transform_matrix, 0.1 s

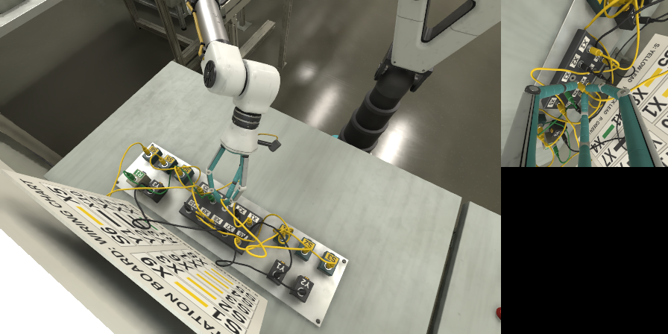R 618 -304 101, 62 0 -78, 78 -5 62, 15, tips 0 -22 199, 8 4 200, -8 5 200. Base. Camera 771 -139 688, -40 -22 -89, -46 89 -2
matrix: 0.041 0.784 0.620 0.618 0.999 -0.053 0.001 -0.304 0.034 0.619 -0.785 0.101; gripper: 0.015; thumb: 0.000 -0.022 0.199; index: 0.008 0.004 0.200; middle: -0.008 0.005 0.200
base: 0.000 0.000 0.000

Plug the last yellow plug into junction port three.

matrix: 0.042 0.787 0.616 0.618 0.998 -0.058 0.006 -0.303 0.040 0.615 -0.788 0.097; gripper: 0.000; index: -0.003 0.004 0.196; middle: 0.003 0.003 0.196
